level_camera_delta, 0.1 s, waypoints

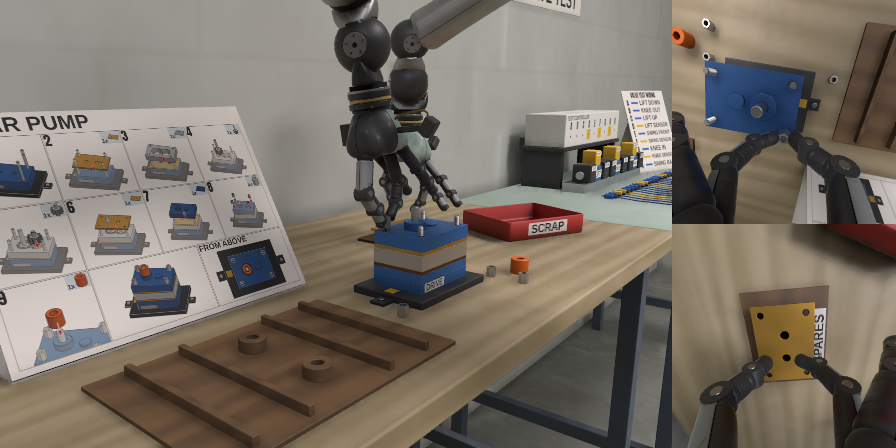R 136 217 1178, 0 100 -1, 74 0 -67, 24, tips 0 -22 145, 23 103 129, 0 20 147, -23 102 129. L 70 170 850, 14 99 0, -59 9 -80, 9, tips 0 14 144, 23 -103 128, 0 -13 144, -23 -104 128. Base. Camera 287, 0 21 98, 100 1 0

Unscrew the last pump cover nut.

R500501500500499500501t500499500i500500500m500500500r500500500 L501500500493446500491t500496499i500501501m500509497r500500500 B500500500
